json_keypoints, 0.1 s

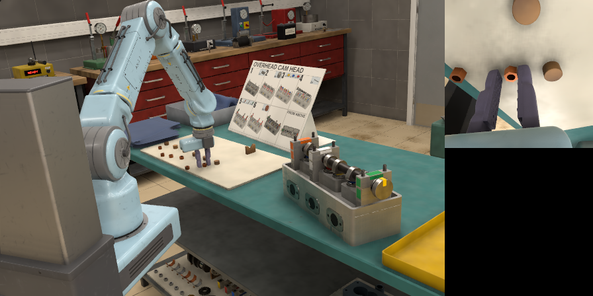R 570 -2 24, 0 0 -100, 71 -70 0, 20. Base. Camera -688 -627 535, 87 39 -32, 38 -92 -9
{"arm": {"points": [570.0, -2.1, 143.9, 556.1, 11.9, 23.8, 584.4, -16.0, 23.9]}, "base": [0.0, 0.0, 0.000]}

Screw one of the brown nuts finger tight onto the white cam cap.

{"arm": {"points": [570.4, -1.2, 143.9, 563.5, 5.9, 23.9, 577.7, -8.1, 23.9]}, "base": [-0.1, -0.1, 0.000]}
